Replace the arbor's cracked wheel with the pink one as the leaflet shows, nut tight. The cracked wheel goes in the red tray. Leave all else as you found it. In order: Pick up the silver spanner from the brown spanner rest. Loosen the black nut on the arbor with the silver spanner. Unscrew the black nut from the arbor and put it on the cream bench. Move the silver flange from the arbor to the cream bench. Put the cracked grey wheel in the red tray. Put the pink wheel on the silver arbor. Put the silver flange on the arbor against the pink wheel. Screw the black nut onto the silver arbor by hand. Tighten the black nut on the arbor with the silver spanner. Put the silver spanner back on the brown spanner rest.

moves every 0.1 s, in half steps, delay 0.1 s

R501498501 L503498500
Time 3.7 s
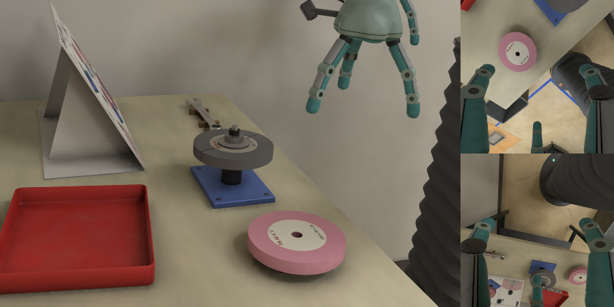C524 R577558548500600500505500400142t500418647i571541647m429541647e576515616 L548563447500600500495500600142t500582647i571459647m429459647e598516398

B502500501
B508500502
L501498501 B517501504
B526502506
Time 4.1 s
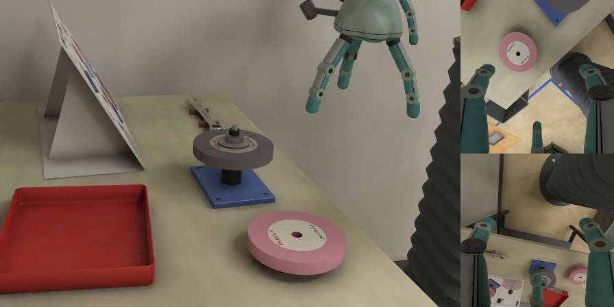C524 R576558547500600500505500400142t500418647i571541647m429541647e575515615 L548563446500600500495500600142t500582647i571459647m429459647e597516398

B534503509
R496500499 B540503511
B546503512
B550503513
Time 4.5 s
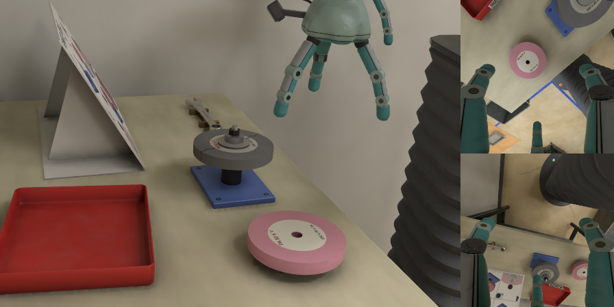C524 R560558543500600500508500400142t500418647i571541647m429541647e560515612 L534563442500600500492500600142t500582647i571459647m429459647e587516395

B552504514
B553504514
B553504513
B552503513
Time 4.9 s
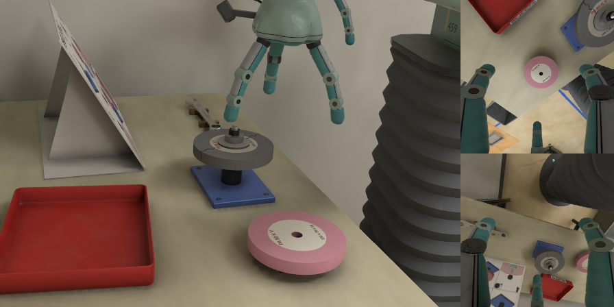C524 R539558536500600500511500401142t500418647i571541647m429541647e536515605 L517563434500600500488500599142t500582647i571459647m429459647e572516389

B548503513
B543503512
B537503509
B530502507
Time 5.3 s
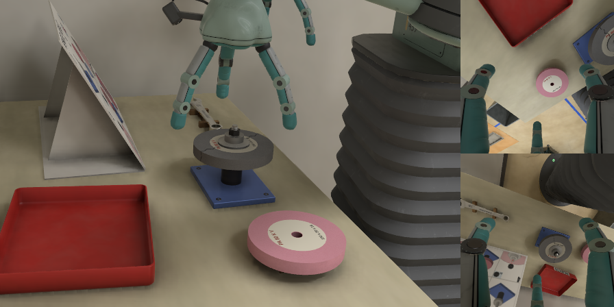C524 R519558529501600500515500401142t500418647i571541647m429541647e514515598 L501563426500600500485500599142t500582647i571459647m429459647e557516383

B522501506
B513501504
hold
hold
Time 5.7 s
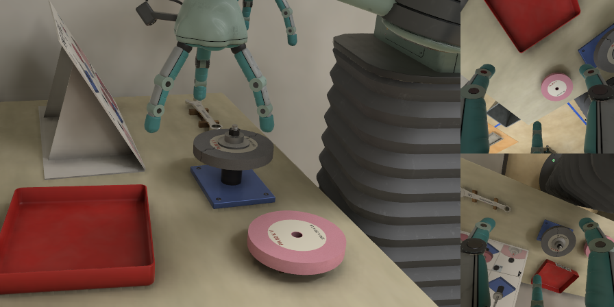C524 R511558526500600500516500401142t500418647i571541647m429541647e503515594 L494563423500600500484500599142t500582647i571459647m429459647e550516380

hold
hold
hold
hold
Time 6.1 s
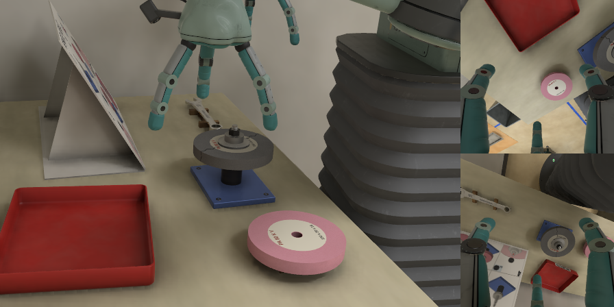C524 R513558527500600500516500401142t500418647i571541647m429541647e503515594 L495563423500600500484500599142t500582647i571459647m429459647e550516380

hold
hold
hold
hold
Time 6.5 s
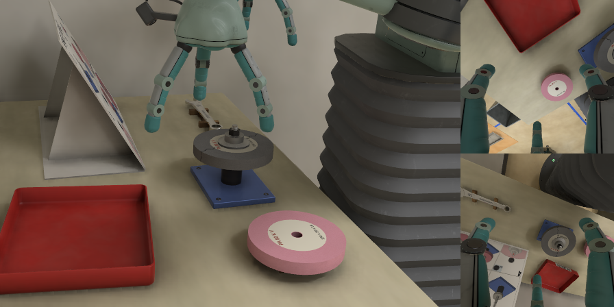C524 R512558526500600500516500401142t500418647i571541647m429541647e503515594 L494563423500600500484500599142t500582647i571459647m429459647e550516380

hold
hold
R499506510500484500500t500501500i499500500m501500500 L503506520500486500500
R496514521500462500500t500505501i494497502m506497502 L508518541500470500500
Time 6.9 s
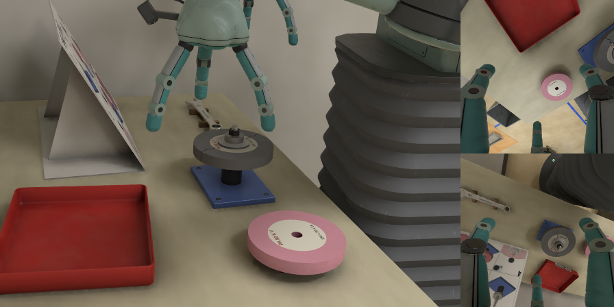C524 R512558526500600500517500401142t500418647i571541647m429541647e503515594 L495563423500600500483500599142t500582647i571459647m429459647e550516380

R490526540500430500500t500503500i497499500m503499500 L514536577500444500500
R484536554500404500500t500505501i494496502m506496502 L518550609500424500500
R479546566500384500500t500513503i484490504m516490504 L521560631500406500500
R478550573500372500500t500505499i498499499m502499499 L522566642500398500500
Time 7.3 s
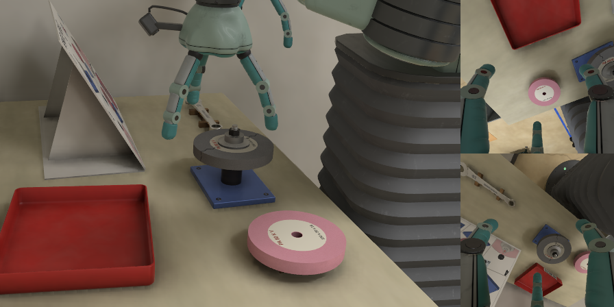C524 R510563533500600500555500417130t500426648i563536649m437536649e507516602 L496570436500600500452500588142t500582647i571459647m429459647e543522385

R476554574500366500500t500500498 L523570644500394500500e427588579
R476552574499364501500t500500498i502501497m498501497 L523566638500398500500e431592586
R478552573499364501500t500501500i500500499m500500499 L520556616500412500500
R478552573499364501500t500510502i487492502m513492502 L516540590500434500500
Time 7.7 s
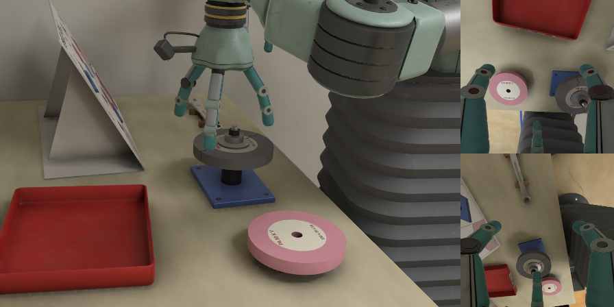C524 R506570543501600500593500462126t500429647i561536647m439536647e512517610 L499579455500600500418500557142t500582647i571459647m429459647e535532394

R479552571500364500500t500505499i498499499m502499499 L511524555501458501500
R479554571501364501500t500508499i496497499m504497499
R478552570501364501500t500505499i499500499m501500499
R478552570499364501500t500503501i493496501m507496501
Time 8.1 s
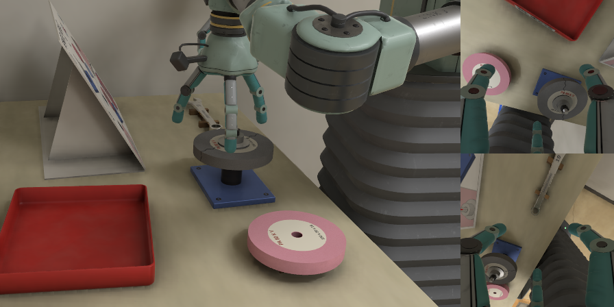C524 R502579555500600500592500539110t500438647i555532647m445532647e521518622 L500583464500600500407500536142t500582647i571459647m429459647e530540402

R476552571500364500500t500498500i499499500m501499500 L503498500500498500500
R478552573500364500500t500505499i495497499m505497499
R478552573501364501500t500509499i493496499m507496499
R478552573499362501500t500510500i491495499m509495499
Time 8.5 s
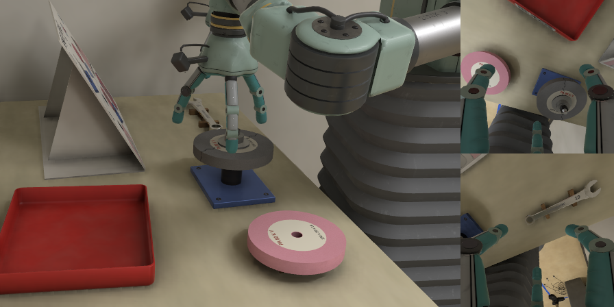C524 R499587564501600500553500585101t500441647i551529647m449529647e526520627 L500583464500600500406500535142t500582647i571459647m429459647e530540402

R476552571499362501500t500508500i496498500m504498500e533506526
R476552571499364501500t500506500i496498500m504498500e530504523 L503498497
R478552570501366501500t500505500i496498500m504497500
R479548566501372501500t500504500
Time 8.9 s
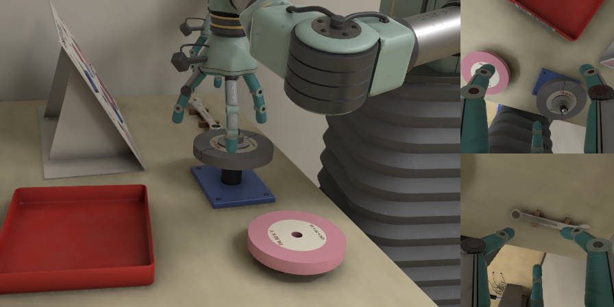C524 R494596576500600499478501597083t500452646i543525647m457525647e533521633 L500583464500600500406500535142t500582647i571459647m429459647e530540402

R483540556501392501500t500504500i496497500m504497500
R487530543500416500500t500504500i496497500m504498500
R494518527500448500500t500504500i495497500m505497500
Rt500510499i487493498m513493498
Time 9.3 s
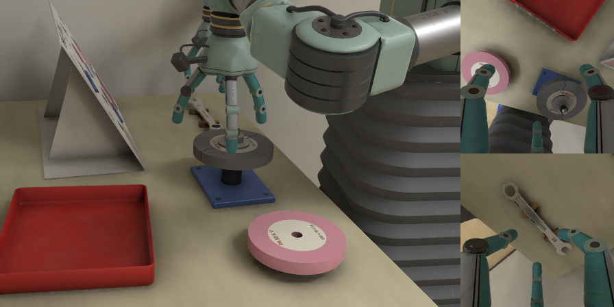C524 R491602584500600500434501575072t500456647i539522647m461522647e536522635 L500583464500600500406500535142t500582647i571459647m429459647e530540402

Rt500503500i496498500m504498500
Rt500498500i502501500m498501500
hold
hold
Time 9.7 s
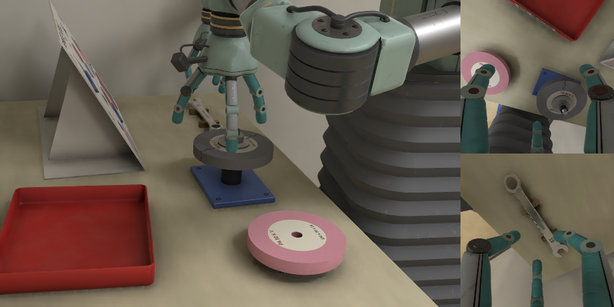C524 R491602585500600500431500572065t500459646i535520646m465520646e536522635 L500583464500600500406500535142t500582647i571459647m429459647e530540402

hold
hold
R503494497
R504494496 L506496497
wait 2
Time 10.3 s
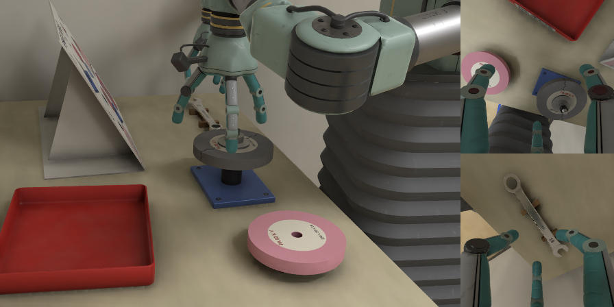C524 R491602584500600500431500572070t500457646i537521646m463521646e536522635 L500583464500600500406500535142t500582647i571459647m429459647e530540402

hold
hold
R503514497t500501500i498499500m502499500
R503532497501498501500t500507499i491495499m509495499
R500556497t500505500i496498500m504498500
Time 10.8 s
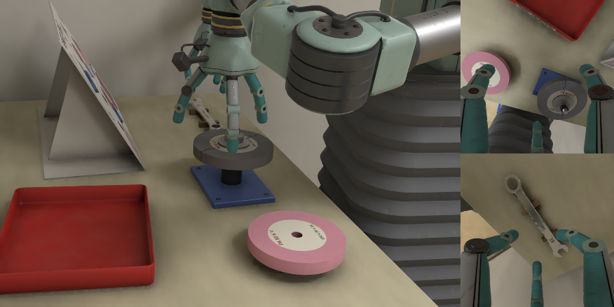C524 R491602584500600500431500572069t500457646i537521646m463521646e536522635 L501583464500600500406500535142t500582647i571459647m429459647e530540402

R500568497t500504500i496498500m504498500
R500568497t500502500i497498500m503499500
R503558497t500507499i490494498m510495498
R501548499t500502500i498499500m502499500
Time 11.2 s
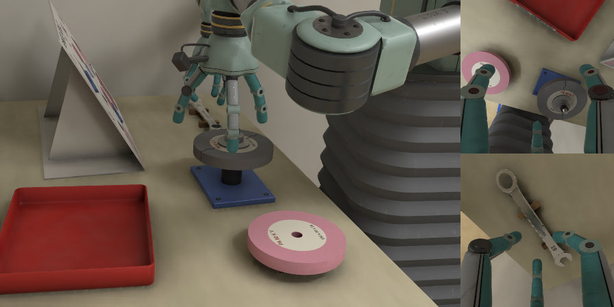C524 R491613584500600500430500571055t500463646i531518646m469518646e533527633 L501583464500600500406500535142t500582647i571459647m429459647e530540402

R504538498499500501500t500500501i502501501m498501501
R504526498
hold
R501504499
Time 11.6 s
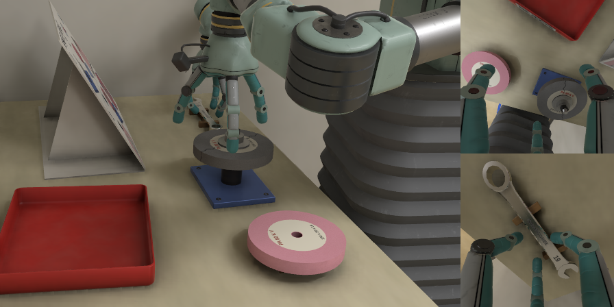C524 R491618584500600500430500571053t500465647i530517647m470517647e532529633 L501583464500600500406500535142t500582647i571459647m429459647e530540402

hold
hold
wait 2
Rt500505500i496498500m504498500
Ri495497500m505497500
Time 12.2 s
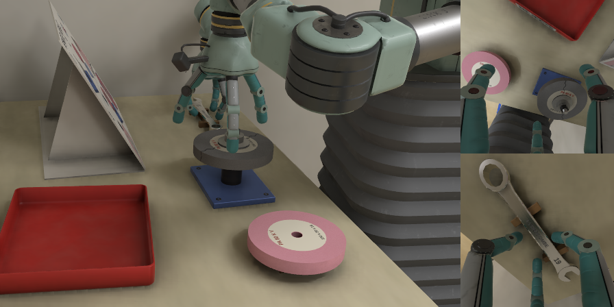C524 R491619584500600500430500571055t500464647i531518647m469518647e532529633 L501583464500600500406500535142t500582647i571459647m429459647e530540402

Rt500506500
Rt500506500i495497500m505497500
Rt500505500i499500500m505497500
Rt500505500
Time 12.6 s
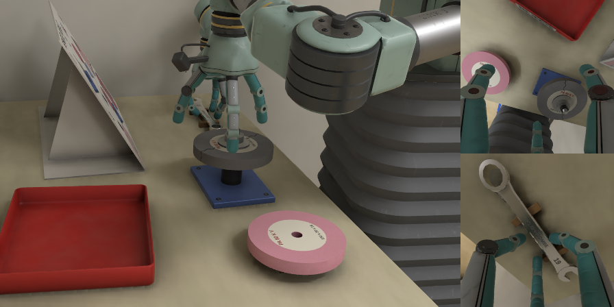C524 R491619584500600500430500571043t500471647i526515647m474515647e532529633 L501583464500600500406500535142t500582647i571459647m429459647e530540402

Rt500505500m505497500
Rt500505500m505497500
Rt500505500m505497500
Rt500505500m505497500
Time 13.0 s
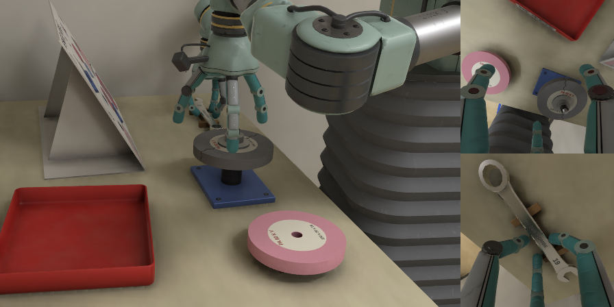C524 R491619584500600500430500571035t500478647i526515647m480512647e532529633 L501583464500600500406500535142t500582647i571459647m429459647e530540402

Rt500505500m505497500
Rt500505500m505497500
Rt500505500m505497500
Rt500505500m505497500
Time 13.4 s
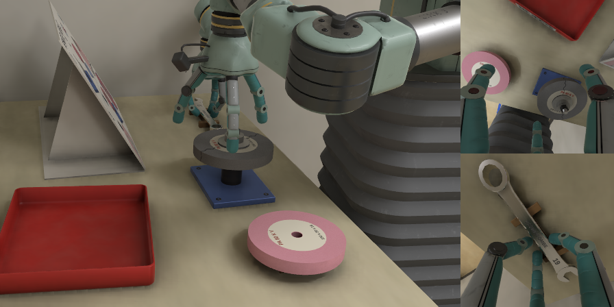C524 R491619584500600500430500571026t500484647i526515647m486508647e532529633 L501583464500600500406500535142t500582647i571459647m429459647e530540402

Rt500505500m505497500
Rt500505500m505497500
Rt500506500m505497500
Rt500506500m505497500
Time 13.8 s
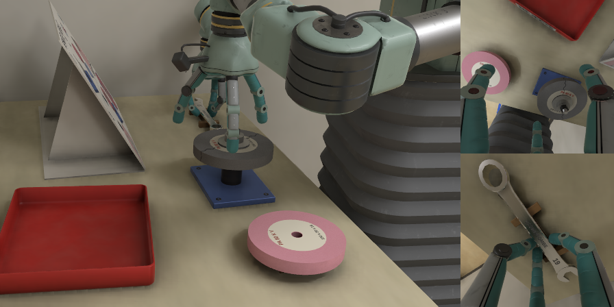C524 R491619584500600500430500571018t500489647i526515647m491505647e532529633 L501583464500600500406500535142t500582647i571459647m429459647e530540402

Rt500504498i494496498m505497497
R501498499t500509494i486492495m512493491
Rt500512492i482489493m516490488
Rt500514491i480488491m518489486
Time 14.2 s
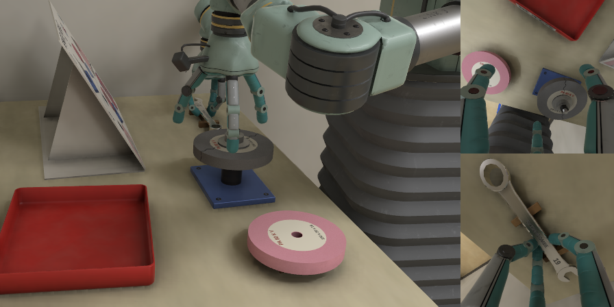C524 R491619584500600500430500571012t500493646i525515647m495503646e532529633 L501583464500600500406500535142t500582647i571459647m429459647e530540402

Rt500515490i478487489m520488484
hold
hold
hold
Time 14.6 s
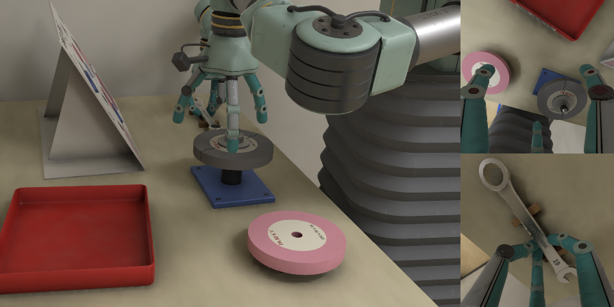C524 R491620584500600500430500571010t500494645i524514646m495503646e532529633 L501583464500600500406500535142t500582647i571459647m429459647e530540402

R503478497m519489485
R503458497500504500500
R506440494500522500500
R508432488500542500500
R512428484500570500500t500516490i477487488m521488484
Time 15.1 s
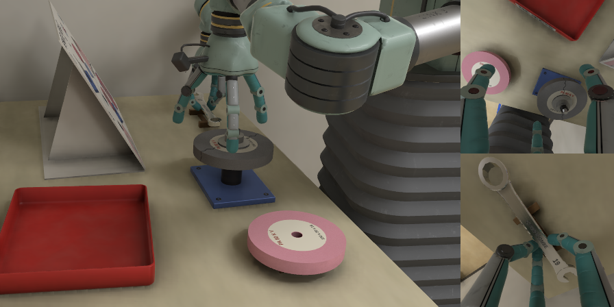C524 R491615584500600500433500574010t500494645i524514646m495503646e533528633 L501583464500600500406500535142t500582647i571459647m429459647e530540402

R512426479500590500500t500518489i474485486m523486481e501476499
R516428474500604500500t500520487i472484484m526485478
R518432470500610500500t500521486i471483482m527484476
R522444463500612500500
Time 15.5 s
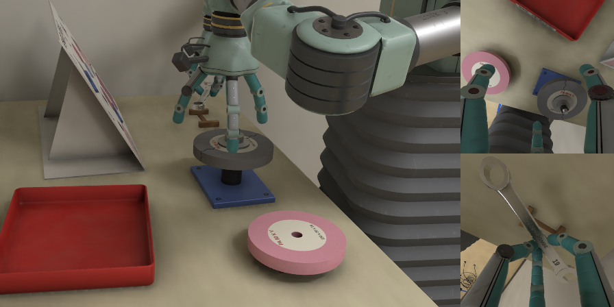C524 R493604581500600500472500596010t500494645i524514646m495503645e534525634 L501583464500600500406500535142t500582647i571459647m429459647e530540402

R526456456500614500500
R530472448500614500500
R533480443500616500500
R534486438500616500500
